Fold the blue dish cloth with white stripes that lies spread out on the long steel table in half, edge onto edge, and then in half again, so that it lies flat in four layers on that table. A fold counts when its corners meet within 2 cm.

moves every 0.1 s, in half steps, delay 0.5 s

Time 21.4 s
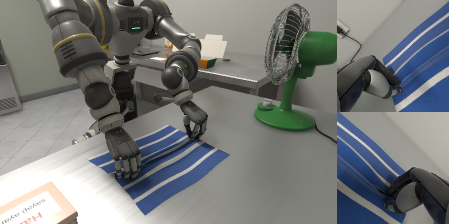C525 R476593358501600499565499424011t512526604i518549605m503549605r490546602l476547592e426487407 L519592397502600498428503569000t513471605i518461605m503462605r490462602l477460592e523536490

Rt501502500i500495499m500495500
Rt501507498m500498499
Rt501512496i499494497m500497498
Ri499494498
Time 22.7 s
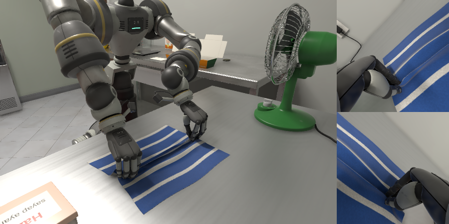C525 R477592357500600500565500424000t512530605i518542605m503541606r490538603l477540592e428486408 L519592397502600498428502569000t513471605i518461605m503462605r490462602l477460592e524536490

R515424484 L512424489
R515428484e503468518 L514428485
R514440485e495478511 L514440485e493450488
R512450484e495486508 L512450484e494454491
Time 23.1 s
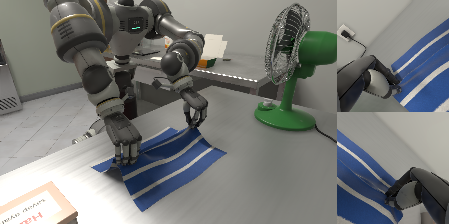C525 R479575355501600499568499427000t512530605i518542605m503541606r490538603l477540592e427475412 L519575397502600498428503569000t513471605i518461605m503462605r490462602l477460592e527528490

R508468491e497492505 L508468491e494474494
R505486496 Le498490499
hold
L501502498
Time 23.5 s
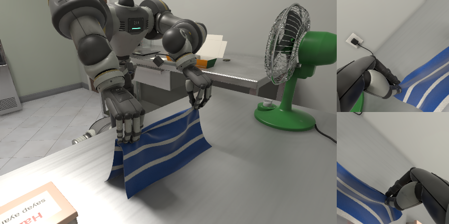C525 R482561352501600499570498429000t512530605i518542605m503541606r490538603l477540592e427467416 L522561395502600498428503569000t513471605i518461605m503462605r490462602l477460592e527518488

hold
hold
hold
hold
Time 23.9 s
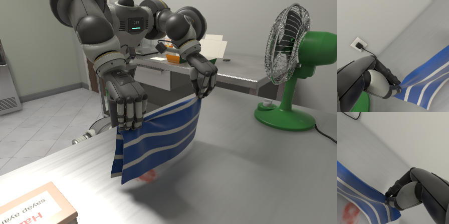C525 R483555351501600499570498428000t512530605i518542605m503541606r490538603l477540592e427466417 L523555393502600498428503569000t513471605i518461605m503462605r490462602l477460592e527514487

hold
hold
hold
hold
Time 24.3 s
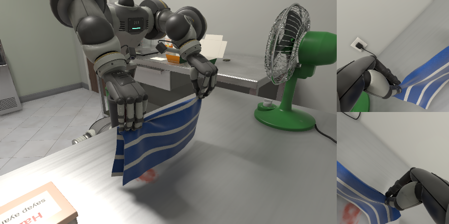C525 R483555351501600499570498428000t512530605i518542605m503541606r490538603l477540592e427466417 L523555393502600498428503569000t513471605i518461605m503462605r490462602l477460592e526514487

hold
hold
hold
hold
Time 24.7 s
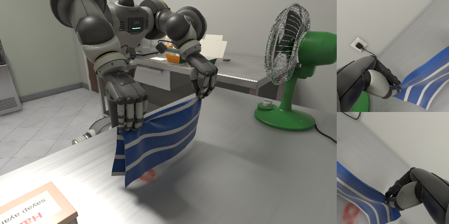C525 R483555351501600499570498428000t512530605i518542605m503541606r490538603l477540592e427466417 L523555393502600498428503569000t513471605i518461605m503462605r490462602l477460592e526514487

hold
R500500500
hold
R498502503 L499502502
R483510515 L485510516
R465522532 L466522535
R450528549 L450530549
R443532556 L442532553
R440534557 L440534557
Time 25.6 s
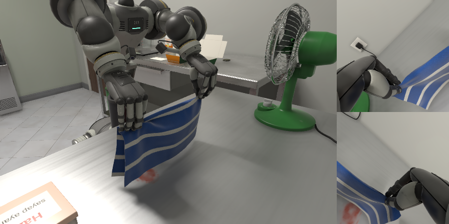C525 R483555351501600499570498428000t512530605i518542605m503541606r490538603l477540592e426466417 L523555393502600498428503569000t513471605i518461605m503462605r490462602l477460592e527514487

R438534555 L439534558e514518511
R440538557e445504500 L440538557e509518508
R444546554e441516496 L444546554e503526507
R447556549e447526490 L447556549
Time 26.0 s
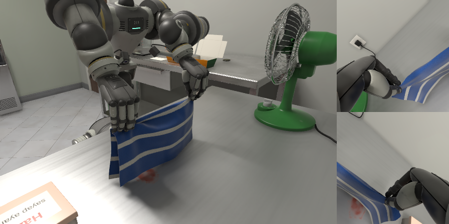C525 R473561360501600499570498428000t512530605i518542605m503541606r490538603l477540592e419463418 L513561402502600498428503569000t513471605i518461605m503462605r490462602l477460592e532519491

R452560545e452536486 L452560545
R453562544 L455562545e487562509
R454562542 L454560542e484568511
R461556539 L460554536e484562511
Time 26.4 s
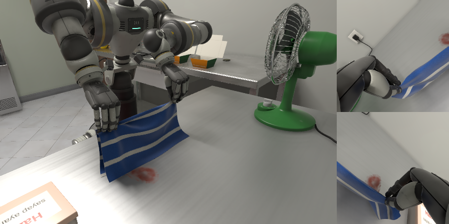C525 R462568371502600499570498428000t512530605i518542605m503541606r490538603l477540592e408463419 L502568413502600498428503569000t513471605i518461605m503462605r490462602l477460592e534524494

R469544530 L467544529e482554513
R472532525 L474534526e484544511
R476524523 L476526523e486536510
R487516513 L486516515e491524506
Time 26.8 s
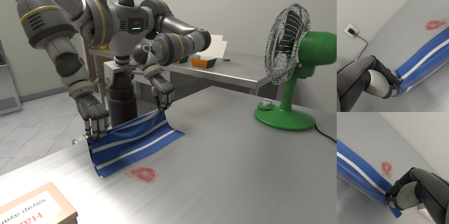C525 R451581381501600499570498428000t512530605i518542605m503541606r490538603l477540592e397472416 L491581424502600498428503569000t513471605i518461605m503462605r490462602l477460592e532536496

hold
hold
hold
hold
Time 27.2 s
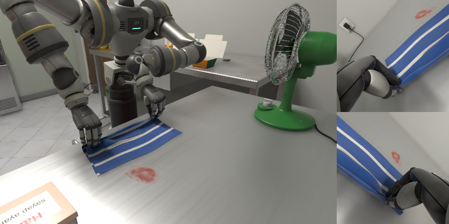C525 R444590388501600499570498428000t512530605i518542605m503541606r490538603l477540592e391478415 L485590430502600498428503569000t513471605i518461605m503462605r490462602l477460592e529546498

R500500500
Rt501510497i499496498m501499499r499502500l499502500 Lt501491497i499503498m500501499r500499500l500498500
Rt501501499i500505501m500507500r499507500l498508501 Lt500499499i500494501m500491501r499490501l498493501
Rt501490500i500516502m500518501r498520501l498518501 Lt500509499i500483502m500483501r499481501l498479501
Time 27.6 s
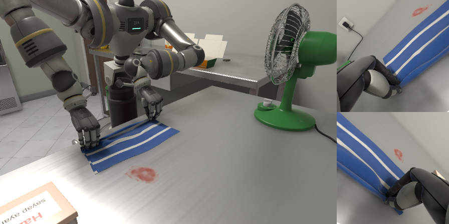C525 R443591389501600499570498429000t512530605i518542605m503541606r490538602l477540592e391479415 L483591431502600498428503569000t513471605i518461605m503462605r490462602l477460592e528547498

Rt501485499i500518500m500521500r499522500l500524500 Lt500513499i500477501m500476500r500480500l499479500
Ri500520500m500515500r500515500l501517499 Lt500513500i500480500m501482500r501487499
Rt500492500i500512498r502509499 Li500488499m501490499r501491499l501493499
R500498500t500497500r501505500l501503499 Ll502495499
Ri500502499 Lr500496500
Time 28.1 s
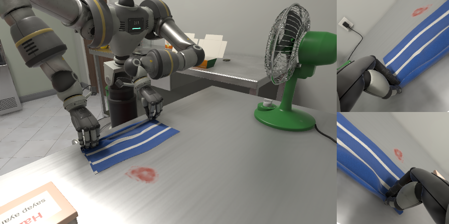C525 R443591389501600499570498428004t512529605i517544606m503548606r489545603l475547593e391479415 L484591431502600498428503569003t512472605i518457606m503455606r489453603l475453593e528547498

Rr500502500
hold
hold
L500498500
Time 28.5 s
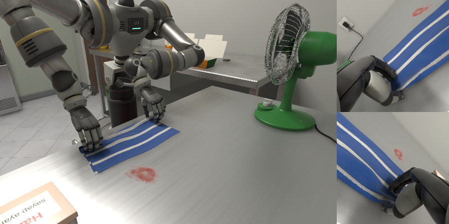C525 R443591389501600499570498428034t513516604i517562606m503563606r489561602l476564592e391479415 L484591431502600498428503569034t512484605i518437606m504437605r490439602l476437592e528547498

hold
R500498500 L500498500
L500498500
R500498500
R500488500 L500488500
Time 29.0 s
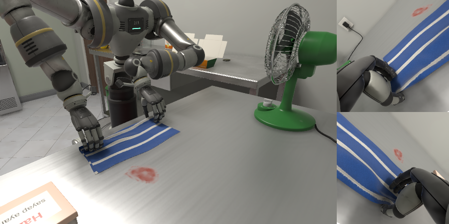C525 R443591389501600499570498428035t513515604i518563605m503563606r489564602l477565592e391479415 L484591431502600498428502569035t512485605i518436606m504437605r490436602l477434592e528547498

R500468500 L500468500
R504454500500494500500 L495454497500506500500
R513454501500484500500 L489454491500516500500
R523466501500470500500 L483466482500530500500
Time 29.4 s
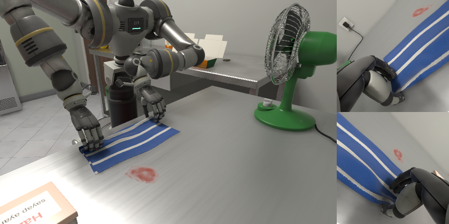C525 R443591389501600499570498428035t513515604i518563605m503563606r489564602l477565592e391478415 L484591431502600498428502569035t512485605i518436606m504437605r490436602l477434592e528547498

R533482497500454500500 L477482473500546500500
R539492499500444500500 L473492468500558500500e514474497
R542496501500440500500 L471496464500562500500e513474499
R545498500500438500500 L471498464500562500500e507478497
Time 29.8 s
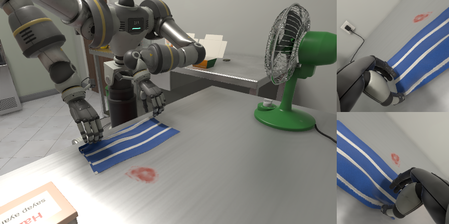C525 R445582389501600499574498433035t513515604i517563605m503563606r489564602l477565592e390471418 L483582430502600498432503573035t512485605i518436606m504437605r490436602l477434592e529543497

R545500500501438498500 L471500464500562500500e503482495
R543500499501438498500 L469500463500562500500
R543498499500440500500 L469498463501562503500
R544496502500440500500 L471496464501562503500
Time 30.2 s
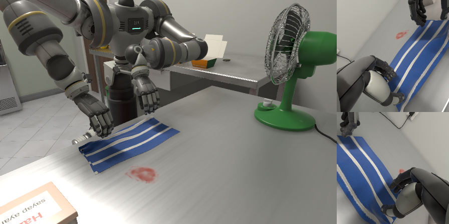C525 R453580389501600500594498466035t513515604i517563605m503563606r489564602l477565592e385476418 L477580424501600498466502594035t512485605i518436606m504437605r490436602l477434592e531538496

R544498502501438498500 L471496464500562500500
R545498500501440498500 L471498464498562499500
R545498500498442499500 L471500464500560500500
R539498502498448499500 L474498469500552500500
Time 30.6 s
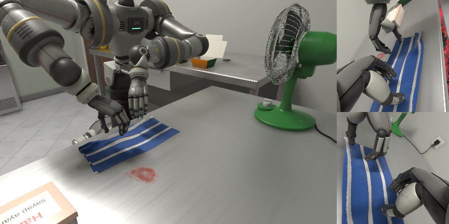C525 R463579389501600500599498512035t513515604i517563605m503563606r489564602l477565592e385489413 L470579416500600498512502599035t512485605i518436606m504437605r490436602l477434592e531534494

R529498502501460498500 L479498477499540502500
R518498502501474498500 L487500487499526502500
L494500494500512500500
L498500499
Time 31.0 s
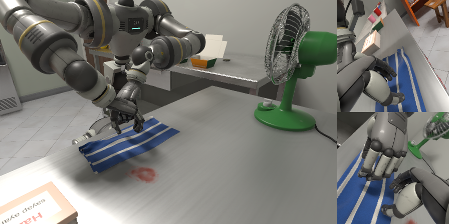C525 R472579389501600501584498554035t513515604i517563605m503563606r489564602l477565592e398494407 L463579408499600499554502584035t512485605i518436606m504437605r490436602l477434592e525531489

R500500500
hold
L502500501
hold
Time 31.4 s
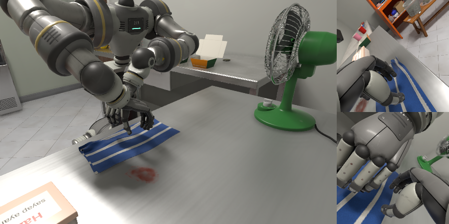C525 R476579389502600502571497571035t513515604i517563605m503563606r489564602l477565592e406495406 L460579405498600499571502571035t512485605i518436606m504437605r490436602l477434592e519532487

R498498499
hold
hold
hold
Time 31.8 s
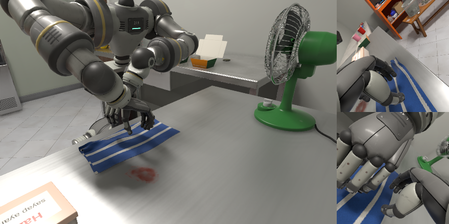C525 R476579389502600502571497571035t513515604i517563605m503563606r489564602l477565592e406495406 L460579405498600499571502571035t512485605i518436606m504437605r490436602l477434592e519532487

R495524504499500502500 L498524503500502500500e497504501
R490546508 L497548505501502498500e492516502
R492556505 L496556502
R497552501 L497552501
R502540501 L500540500
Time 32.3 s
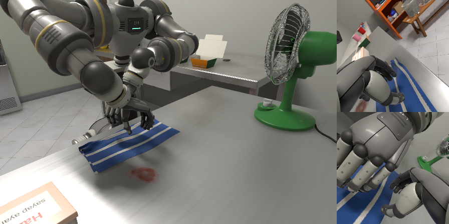C525 R476579389502600502571497571035t513515604i517563605m503563606r489564602l477565592e406495406 L460579405498600499571502571035t512485605i518436606m504437605r490436602l477434592e519532487

R501528503 L499528502
R500514500 L499514502
L500506500
hold
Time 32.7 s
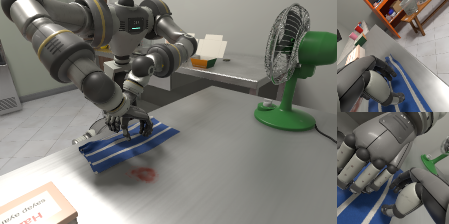C525 R475588390501600501571498571035t513515604i517563605m503563606r489564602l477565592e408500405 L460588405499600499571501570035t512485605i518436606m504437605r490436602l477434592e517537487

hold
Rt500502500i500499500m501498499r500498500l500499500 Lt501497500i500503500m500501500r500502500l499502500
Rt500505500i500496500m500495500r500495500l500495500 Lt501494500i500506500m500504500r500505500l499505500
R500506500r500495500 Lr500505500l500505500
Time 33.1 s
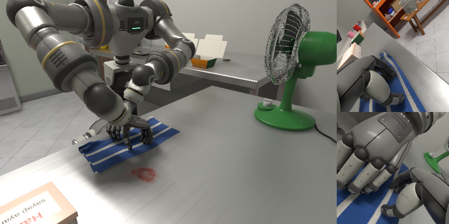C525 R475592390501600501571498571035t513515604i517563605m503563606r489564602l477565592e409502404 L459593406499600499571501570035t511485604i518436606m504437605r490436602l477434592e516539488

Ri500496500m500496500r500494500l500495500 Li500506500m500504500r500505500l500506500
Rt500504500i500496500m500495500r500494500l500495500 Lt501495500i500506500m500504500r500505500l500505500
Rt500504500i500496500m500495500r500494500l500495500 Li500506500m500504500r500505500l500505500
Ri500496500m500495500r500494500l500495500 Lt501496500i500506500m500504500r500505500l500505500
Rt500504500i500496500m500495500r500494500l500495500 Lt501495500i500506499m500504500r500506500l500505500
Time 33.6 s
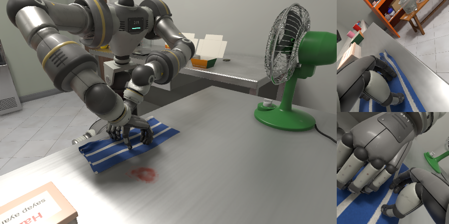C525 R475592390501600501571499570031t513516604i517561605m503560605r489561602l477562592e409501404 L459593405499600499571501570031t512483604i518440606m504439605r490439602l477437592e516539487

Rt500504500i500496500m500495500r500494500l500494500 Li500507499m500504500r500506500l500505500
Rt500504500i500496500m500495500r500494500l500494500 Lt501495500i500506500m500504500r500506500l500505500
Rt500504500i500496500m500495500r500494500l500494500 Lt501495500m500504500r500506500l500505500
Rt500505500i500496500m500495500r500494500l501494500 Lt501495500i500505500m500504500r500506500l500505500
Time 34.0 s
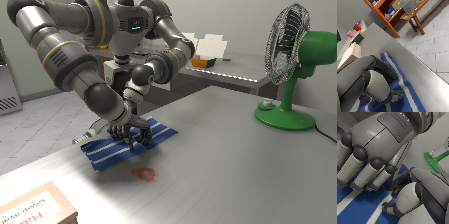C525 R475592390501600501571499571023t513520604i517556605m503554605r489554602l477556592e409501404 L459592405499600499571501570021t512479604i518446606m504444605r490445602l477443592e516539487

Ri500496500m500495500r500494500l501494500 Lt500495500i500506499m500504500r500506500l500505500
Rt500505500i500496500m500495500r500494499l500494500 Lt500494500i500506499m500504500r500506500l500505500
Rt500505500i500496500m500495500l500495500 Lt501494499i500506498m500505500r500505499l500505500
Ri500495500m500494500 Lt501498499m500505500r500504499l500505500
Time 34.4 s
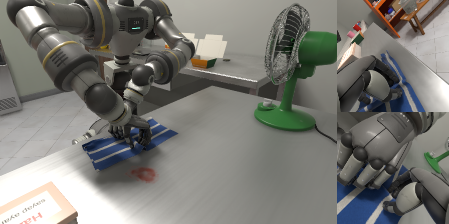C525 R475592390501600501571499571014t513523604i517551605m503549605r489547603l476549592e409501404 L459592405499600499571501570011t512475605i518453606m504449605r490452602l477450592e516539487

Rt500502499i500494499m500498499 Lm500505500
Ri500494499 Lm500505500
Ri500493498 Lt501498500m500505500
Lt501496499i499499500m500500499
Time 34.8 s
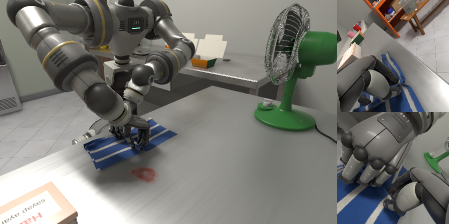C525 R475592390501600501571499571008t513525605i518547605m503544606r489539602l476542592e409501404 L459592405499600499571501570004t512471605i518457606m504453605r489459603l477456592e516539487

Rt499505499i500498499 Lt502490498i499502500m500501499
Rt500508498i499498499m500498499 Lt502489497i499503499
Rt500509498i499498499 Lm500502499
L500506500
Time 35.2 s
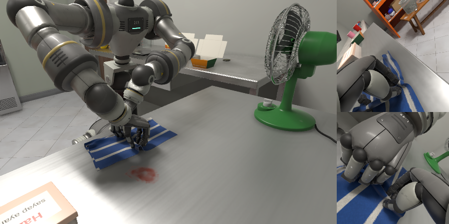C525 R475592391501600501571498571007t513524605i518544606m503543606r489538602l477540592e409501404 L459592405499600499571502570001t512473605i518459605m504458606r489461602l477460592e516539487

Rt500508498
R500506500m501498499 L498506499
hold
R500506500
